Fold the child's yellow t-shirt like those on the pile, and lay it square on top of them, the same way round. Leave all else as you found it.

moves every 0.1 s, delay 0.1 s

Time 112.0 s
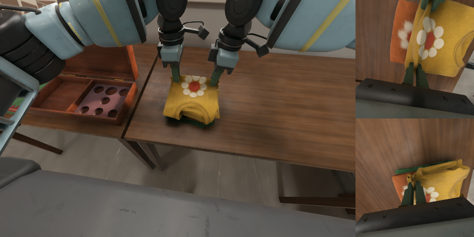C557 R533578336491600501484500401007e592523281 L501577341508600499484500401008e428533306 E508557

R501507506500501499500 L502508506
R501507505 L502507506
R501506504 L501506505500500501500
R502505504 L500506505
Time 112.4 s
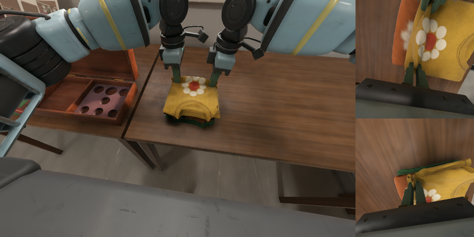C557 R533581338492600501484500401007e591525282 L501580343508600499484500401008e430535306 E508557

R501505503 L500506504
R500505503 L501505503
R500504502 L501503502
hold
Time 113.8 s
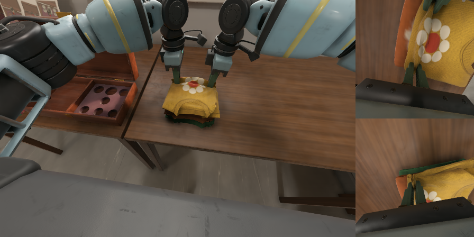C557 R533583341492600501484500401007e589526283 L501583346508600498485500401008e432536306 E508557

R500504501 L500504501501501500500
R500500501 L500499501500500500500
hold
hold
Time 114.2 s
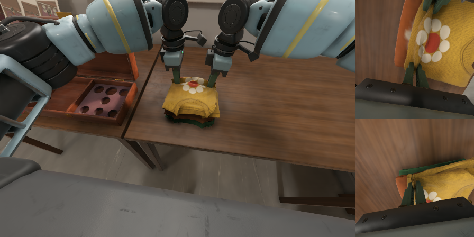C557 R533583341492600501484500401007e589526283 L501583346508600498485500401008e432536306 E508557

hold
R500500500 L500501500
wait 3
R500501501499500500515 L499501501501500500506
R500501503499500500507 L500501502
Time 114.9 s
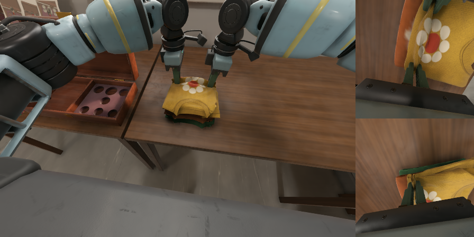C557 R533583341492600501484500401007e589526283 L501583346508600498485499401008e432536306 E508557

R500501504500500500507 L501500503500501500507
R500500503 L501500504
R500500503500500500507 L500500504500500500506
R501500504 L500501504
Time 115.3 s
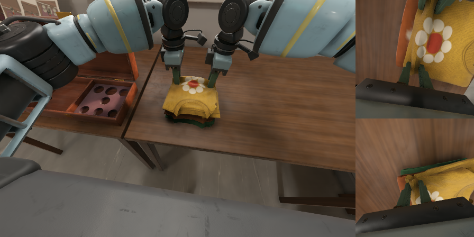C557 R533583342492600501484499401028e588527283 L501583347508600499484500401027e433536306 E508557

R501500504500500500506 L501501504500500500507
R500500504 L501501504
R500501504500500500507 L501501503500500500506
R501501504 L500501503
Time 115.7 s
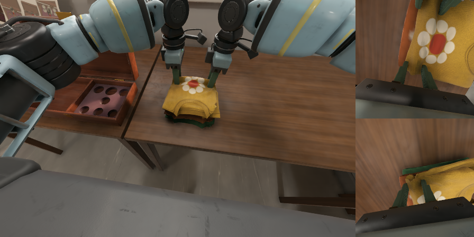C557 R533583344492600500484499401041e586527284 L502584349508600499484500401040e434537306 E508557

R501501503500500500506 L500500504500500500507
R500501503 L501500504
R500501503 L501501503
hold
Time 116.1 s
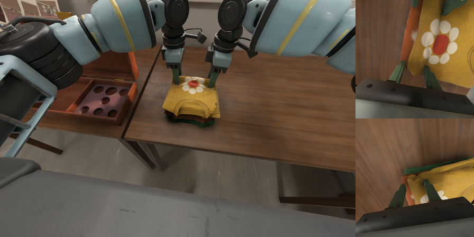C557 R533584345492600500484499401047e586528284 L502584350508600498484500401047e435537306 E508557

hold
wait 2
R500496501501500500500 L500496500
R500491501502501500500 L500490500501500499500
R500486501 L499486500
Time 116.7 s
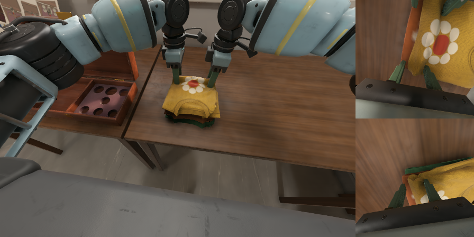C557 R533583345492600501484499401047e585527284 L502583350508600498484500401047e435536306 E508557

R501484501 L498484500
R502482500500500501500 L498482500
R502481498 L498480499500500499500
R503480496 L497480498
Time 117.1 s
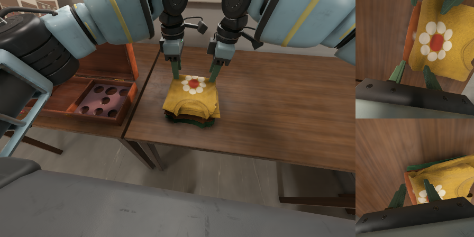C557 R534576346491600502484501401047e586524283 L501576351509600499484501401047e435533306 E508557

R505480495 L494480498
R507482494500500501500 L493481497499500499500
R507483494e508489494 L494484497
R506485495 L494487497e494490498
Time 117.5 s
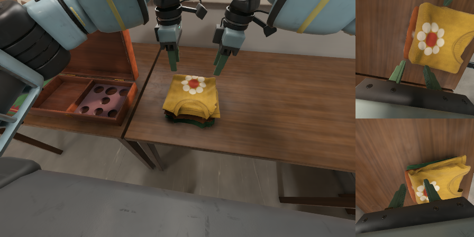C557 R536567343491600502484501401047e589521282 L499567349510599499484500401047e433530306 E508557

R505488497 L494489498
R502494498 L497494499
R501499499
hold
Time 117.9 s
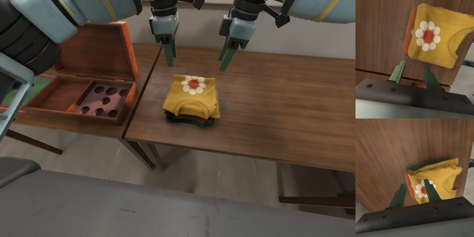C557 R538563342490599502484501401047e590518280 L497563349510599499484500401047e431527305 E508557

hold
R497504500500499500493 L502503498500500500492
R495509499499499500483 L504506497500501500482
R493512499 L505509497
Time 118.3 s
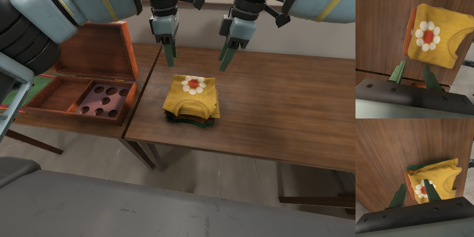C557 R538563342490599502484501401045e590518280 L497564348510599499484500401040e431527305 E508557

R493513499500500500491 L506511497500500501492
R494513498 L506513496
R494513498500500499497 L506514496500500501497
R495514500 L505514497
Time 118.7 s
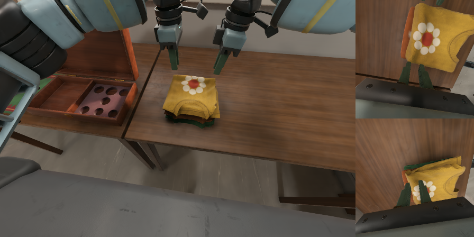C557 R535569341490600501484500401021e589520281 L500568347509600498484500401021e432530306 E508557

R496514501 L503514498
R498513500 L502514500
R498512500500500499500 L501513501501500501500
R499510500 L500510501
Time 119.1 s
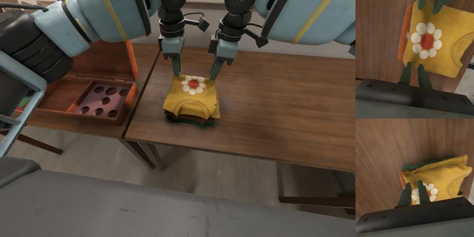C557 R533575341491600501485500401018e589523282 L501575346509600498484500401018e432533306 E508557

R499508499500500500503 L500509501500500500503
R500508500 L500508501
R500508502500500500507 L500508502500500500506
R501509502 L500508502
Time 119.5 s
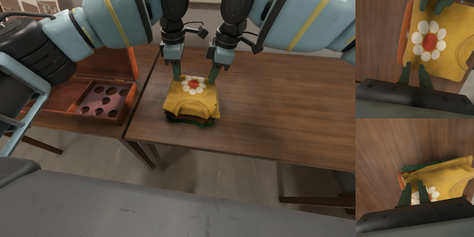C557 R533579341492600501484500401019e589525283 L501579346508600499484500401021e432535306 E508557

R501509501500500500511 L500508502500500500504
R501509502 L500508502
R501508503 L500508501
R500506502 L500506501
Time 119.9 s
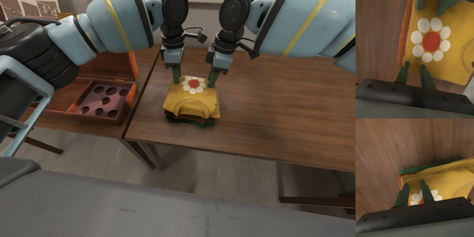C557 R533583342492600501484500401029e588528283 L501582347508600499484500401029e433537306 E508557

hold
L500501500
R501501500
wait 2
R500502500
L500502500
hold
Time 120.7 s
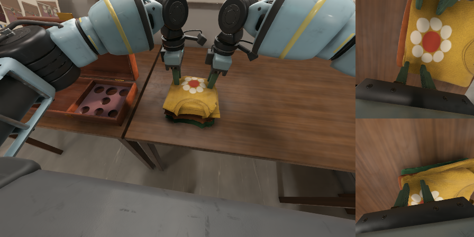C557 R533584342492600501484500401029e588528284 L501584347508600499484500401029e432538307 E508557

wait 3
L500502501
hold
hold
R500503500
R500502501500500500504 L500502500500500500504
R501501501 L500502501
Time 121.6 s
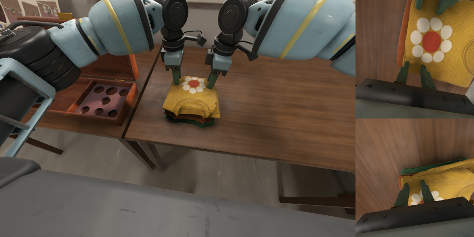C557 R533584342492600502484500401029e588528284 L501584348508600499484500401029e432538307 E508557

R501501502500500500504 L500502502500500500504
L501502503
R500502502 L501501503
hold
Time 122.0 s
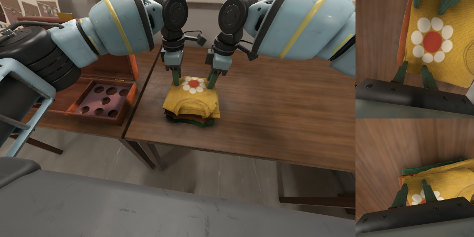C557 R533584343492600502485500401037e588529284 L502584348508600499484501401037e433538307 E508557

hold
hold
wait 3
R501496500499500499500 L500497501
R501490500 L500493501499500501500
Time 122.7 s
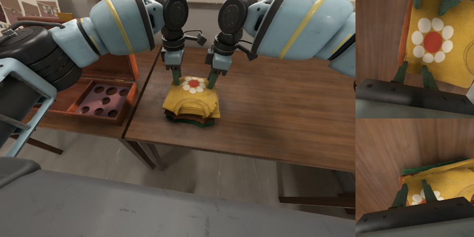C557 R533584343492600501484500401037e588529284 L502584348508600499484500401037e433538307 E508557

R500486500 L500488501
R501484500 L500484500500500499500
R502482500500500501500 L498482500
R502482500500500501505 L497481500500499500506
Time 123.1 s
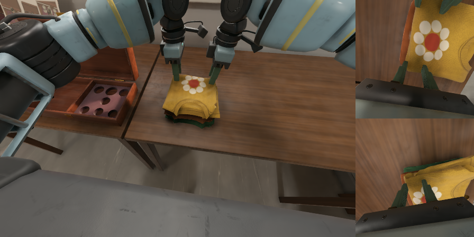C557 R534577343492600501485500401037e587525283 L501577349508600498484500401037e434535306 E508557

R504482498 L496480499
R504482495500499500514 L494480496500499500513
R505479490 L492481490
R507478487500498500516 L491480485500498500516
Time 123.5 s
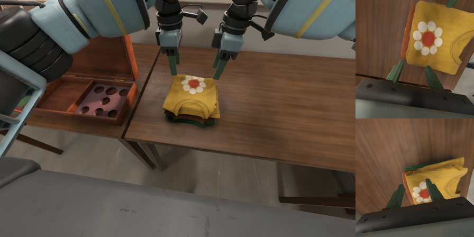C557 R535569341492600501485500401056e588523282 L499569347508600499485500401056e432532306 E508557

R509478485500497500500e514486490 L490480482500497500500
R510480484500497500513 L489481481500497500513e481489496
R510482483500498500500 L489482479500498500500
R508484482500498500508 L491484478499498500509
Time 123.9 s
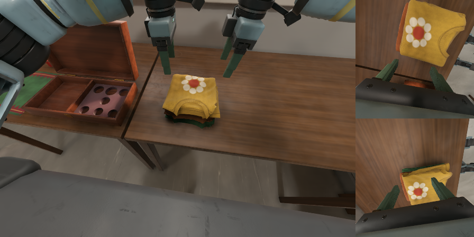C557 R539560335492600501489500401084e594517278 L494560339509600500489501401083e425528305 E508557

R507486482499497500500 L492485480499498500500
R507486482499498499507 L492486481500498501507e488488496
R507487481500498499500 L492488479500498501500e487487494
R506489480500498500505 L491489478499498501505
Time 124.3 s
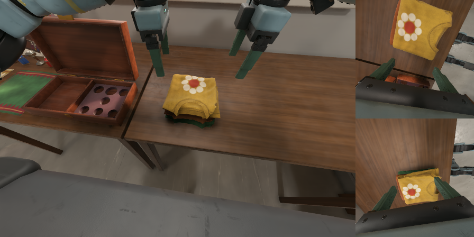C557 R542553326492600501492500400099e600514274 L491554330508600500492501400099e419524303 E508557

R506491481499498500500 L492491480499498500500
R505492483499498499504 L493492482500498500504
R504493484 L492493482e489490494
R504493485500499500503 L492494483499499501500e489484492
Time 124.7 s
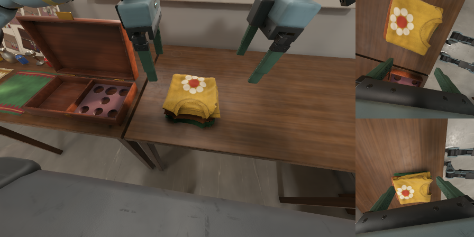C557 R545549318493600500495500400108e606512270 L487550321508600500495500400108e413521301 E508557

R504494487500498500500 L494495485499498501500e492489494
R504496490 L496496488e494494496
R502499494 L498498493
R501500498
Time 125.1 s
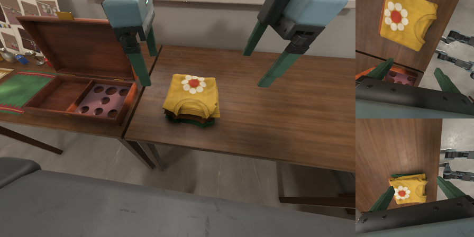C557 R546547313493600500497500400110e609511267 L485548315507600500497500400108e409516298 E508557

hold
hold
hold
hold
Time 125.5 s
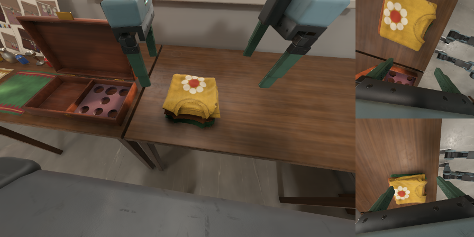C557 R547547313493600500497500400110e609511267 L485548315507600499497500400108e409516298 E508557

hold
hold
hold
hold
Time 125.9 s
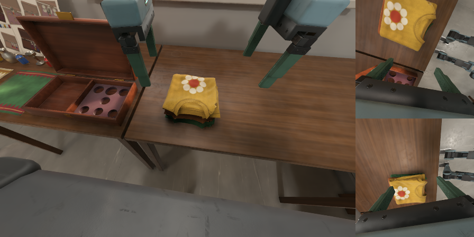C557 R547547313493600500497500400110e609511267 L485548315507600499497500400108e409516298 E508557

hold
hold
hold
hold
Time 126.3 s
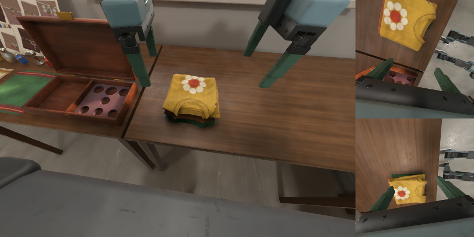C557 R547547313493600500497500400110e609511267 L485548315507600499497500400108e409516298 E508557

done
